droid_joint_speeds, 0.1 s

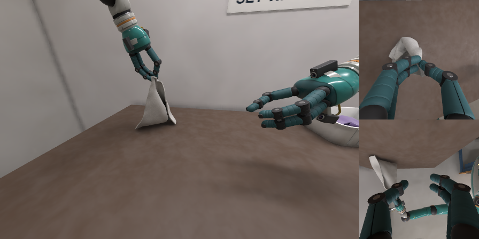R joints 81 67 -88 88 -16 53 -7, 472 -117 177, -9 88 -47, -99 -10 0, 44, tips 0 -31 146, 12 30 147, -12 30 147. L joints 103 57 -94 72 -67 56 -71, 642 192 235, 34 -29 -90, -26 -94 20, 0, tips 0 7 144, 12 -4 144, -12 -8 146. Torso joints 484. Base. Head 10 25. Camera 199 16 273, 89 16 -42, 18 -98 0

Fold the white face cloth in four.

[0.00, 0.00, 0.00, 0.00, 0.00, 0.00, 0.00, 0.65, 0.000, 0.000, 0.000, 0.000, 0.000, 0.000, 0.000, 0.000, 0.000, 0.12, 0.22, 0.12, 0.27, 0.20, 0.17, 0.23, 1.00, 0.000, 0.000, 0.000, 0.000, 0.000, 0.000, 0.000, 0.000, 0.000, 0.000, 0.000, 0.000, 0.00, 0.00, 0.00]
